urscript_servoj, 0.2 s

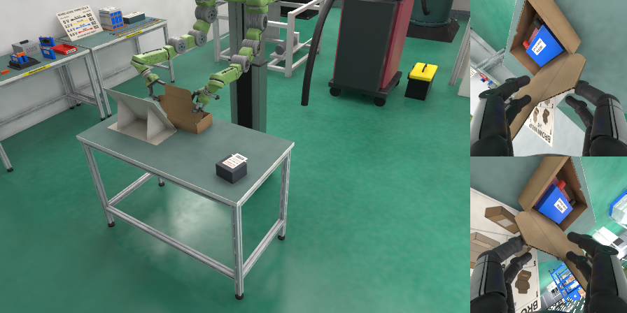R joints 10 35 41 17 84 -123 -96, 649 -131 201, 0 67 -74, -68 55 50, 60, tips 18 -38 146, 18 38 147, -18 38 147, -18 -38 147. L joints 9 34 31 35 89 -129 -87, 646 120 199, 0 -67 -75, 68 55 -48, 59, tips 19 38 147, 18 -37 147, -18 -38 147, -18 38 147. Torso joints 768. Base. Camera 2087 1402 1182, -67 -47 -58, -56 83 -3
servoj([0.1775, 0.6101, 0.7156, 0.2976, 1.4748, -2.1464, -1.6677]) # right
rq_move(134) # right
set_thumb([0.018, -0.038, 0.146]) # right
set_index([0.018, 0.038, 0.147]) # right
set_middle([-0.018, 0.038, 0.147]) # right
set_ring([-0.018, -0.038, 0.147]) # right
servoj([0.1581, 0.5942, 0.5337, 0.6077, 1.5487, -2.2479, -1.5270]) # left
rq_move(135) # left
set_thumb([0.019, 0.038, 0.147]) # left
set_index([0.018, -0.037, 0.147]) # left
set_middle([-0.018, -0.038, 0.147]) # left
set_ring([-0.018, 0.038, 0.147]) # left
set_torso([0.768])
set_base([0.000, 0.000, 0.0000])

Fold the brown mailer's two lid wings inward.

servoj([0.1820, 0.5935, 0.7471, 0.2694, 1.4833, -2.1410, -1.5250]) # right
servoj([0.1625, 0.5726, 0.5742, 0.5749, 1.5603, -2.2441, -1.3806]) # left
set_index([0.018, -0.038, 0.147]) # left
set_torso([0.769])
set_base([0.000, 0.000, 0.0002])
